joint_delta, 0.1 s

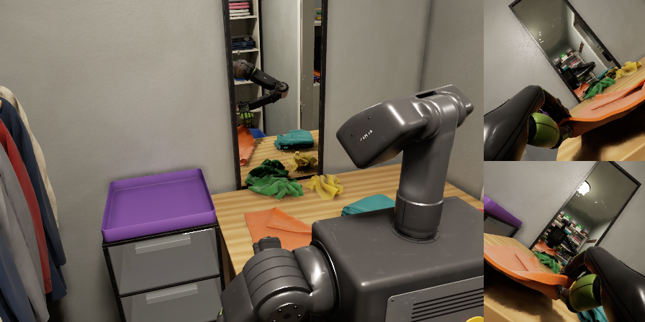R joints 51 49 -98 125 -42 -73 102, 471 -115 887, 73 13 -67, 66 12 74, 2, tips 16 41 122, 21 58 125, 4 57 124, -13 55 121, -28 57 109. L joints 9 37 -48 125 -43 -50 73, 471 106 888, 73 -13 -67, -66 11 -75, 1, tips 15 -40 124, 22 -56 126, 4 -56 125, -13 -50 122, -27 -53 109. Torso joints 404. Base. Camera -396 346 1580, 90 -17 -40, -22 -97 -6

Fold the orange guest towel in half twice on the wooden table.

R556513532552631499434498t501510496i499493498m500498499r500500500l500499500 L577510498551656417405499t502484494i499510497m500504498l500500500
